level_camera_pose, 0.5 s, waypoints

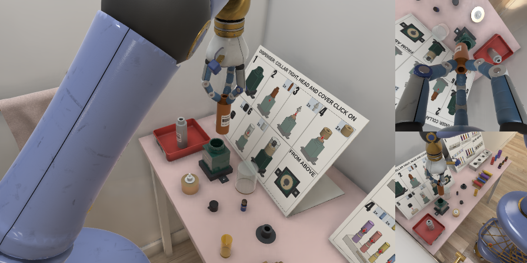R 61 372 577, 0 100 -1, -64 0 77, 16, tips 0 -16 146, 14 9 146, -13 8 146. Base. Camera 641, 0 64 77, 100 1 0
R515593394500600499436500577016t500500500i500500500m500500500 B500500500

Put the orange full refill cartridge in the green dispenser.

R512604398500600500436500577001t500510496i489493494m512494493
